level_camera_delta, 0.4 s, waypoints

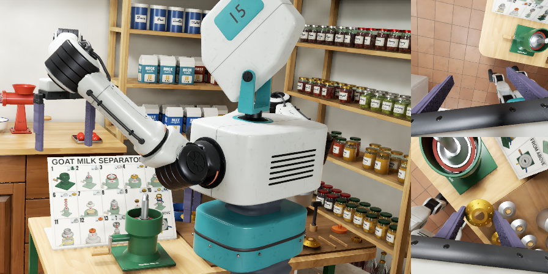R 5 581 1635, 0 100 0, 35 0 94, 67. L -336 322 1371, 0 100 0, 73 0 69, 128. Base. Camera 1530, 2 20 98, 100 -8 0

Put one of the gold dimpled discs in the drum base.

R376415481500500501494 L500500500500500500500 B500500500
